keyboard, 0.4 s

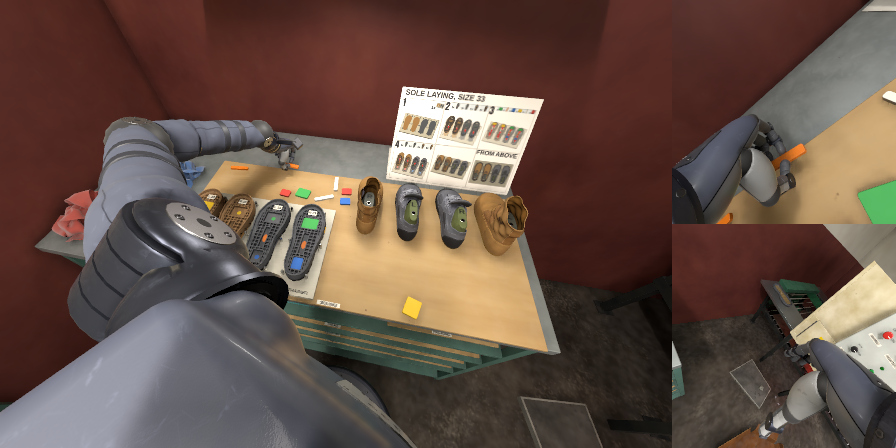R 561 279 -105, 0 100 0, 94 0 34, 96, tips 15 -12 123, 21 106 124, 4 106 125, -13 107 122, -28 104 102. L -169 599 708, 0 100 0, -26 0 -97, 2, tips 18 -33 106, 19 -58 108, 6 -43 65, -10 -41 58, -22 -41 53. Base. Head 45 53. Camera 643, 0 80 60, 100 0 0

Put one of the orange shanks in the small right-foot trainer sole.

L> d1 r1 s6 e2 j1 x2 thumb 0 -4 -1 index 0 3 -1 middle 0 -1 -1
